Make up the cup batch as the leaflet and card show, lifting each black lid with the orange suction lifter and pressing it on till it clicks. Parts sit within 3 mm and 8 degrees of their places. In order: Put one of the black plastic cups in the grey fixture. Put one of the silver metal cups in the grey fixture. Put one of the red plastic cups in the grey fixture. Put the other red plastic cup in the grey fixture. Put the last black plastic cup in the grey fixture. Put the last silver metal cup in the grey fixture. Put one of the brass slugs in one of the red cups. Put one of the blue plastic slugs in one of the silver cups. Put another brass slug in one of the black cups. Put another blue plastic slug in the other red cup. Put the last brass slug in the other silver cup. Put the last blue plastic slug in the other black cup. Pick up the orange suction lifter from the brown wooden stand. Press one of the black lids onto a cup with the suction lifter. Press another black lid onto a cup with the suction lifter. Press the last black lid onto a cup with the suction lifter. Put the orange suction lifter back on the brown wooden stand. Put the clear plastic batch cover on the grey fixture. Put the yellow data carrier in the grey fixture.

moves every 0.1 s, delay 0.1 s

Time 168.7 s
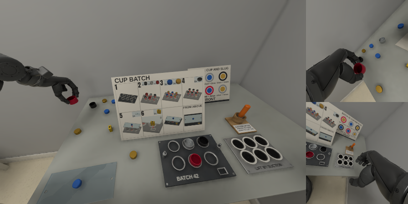C540 R588538260500600500530500595060t515510624i521585626m504585625r488585622l473583611e631536198 L400564348500600501487501401033t515480625i524432625m506431625r490458556l478458551e366552263

L536461488500503500500
L546475485500503501500
L551487483499503501500
L554494481499502500500
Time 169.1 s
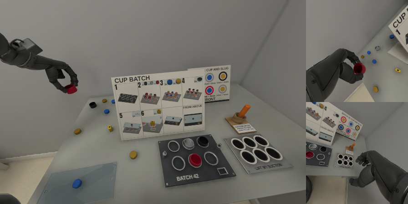C540 R588538260500600500530500595060t515510624i521585626m504585625r488585622l473583611e631536198 L414550343500600501482501402033t515480625i524432625m506431625r490458556l478458551e369549273

L555498481499502499500
L555500481500503500500
L554500481500503500500e516490528
Re500500498 L554500481500503500500e519486529
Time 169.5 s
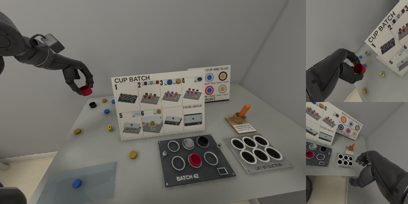C540 R588538260500600500530500595060t515510624i521585626m504585625r488585622l473583611e631536198 L436549335499600501479501402033t515480625i524432625m506431625r490458556l478458551e375546284

L555499480499503499500
L554500481499503500500
L554499481500503500500
L554499481500503500500e538479533
